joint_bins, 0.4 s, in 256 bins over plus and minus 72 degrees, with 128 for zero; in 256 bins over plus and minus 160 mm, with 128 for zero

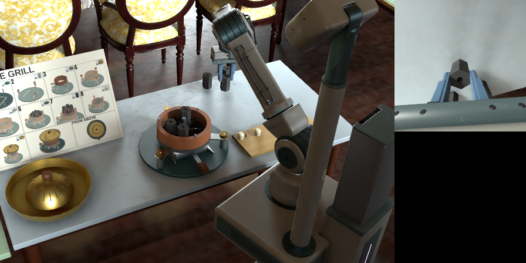R joints 1 49 -42 85 36 60 -19, 578 -267 88, 0 0 -100, 55 84 0, 31. Torso joints 481. Base. Camera -562 1065 1259, 53 -56 -63, -71 -71 3

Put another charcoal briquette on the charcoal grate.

125 118 123 120 120 144 128 62 127 128 128 128
